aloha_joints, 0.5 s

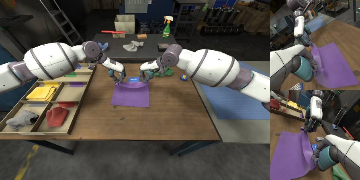R joints 91 47 -73 109 70 -57 7, 700 -75 915, 0 0 -100, 60 80 0, 0, tips 23 57 149, 31 67 153, 5 68 153. L joints 96 49 -79 100 99 -58 -38, 700 115 914, 0 0 -100, -15 99 0, 0, tips 22 -52 151, 30 -71 154, 6 -66 153. Torso joints 457. Base. Head 0 50. Camera 204 0 1410, 64 0 -77, 0 -100 0
[1.683, 0.852, -1.379, 1.744, 1.720, -1.006, -0.657, 0.00, 0.022, -0.052, 0.151, 0.030, -0.071, 0.154, 0.006, -0.066, 0.153, 1.582, 0.825, -1.281, 1.901, 1.215, -0.986, 0.121, 0.00, 0.023, 0.057, 0.149, 0.031, 0.067, 0.153, 0.005, 0.068, 0.153, 0.457, 0.000, 0.000, 0.000, 0.001, 0.879]

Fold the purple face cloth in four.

[1.662, 0.906, -1.388, 1.827, 1.733, -1.003, -0.692, 0.00, 0.025, -0.073, 0.142, 0.029, -0.054, 0.147, 0.007, -0.063, 0.151, 1.545, 0.852, -1.291, 2.016, 1.090, -0.998, 0.289, 0.00, 0.025, 0.073, 0.142, 0.030, 0.053, 0.147, 0.006, 0.063, 0.150, 0.458, 0.000, 0.000, 0.000, -0.001, 0.878]
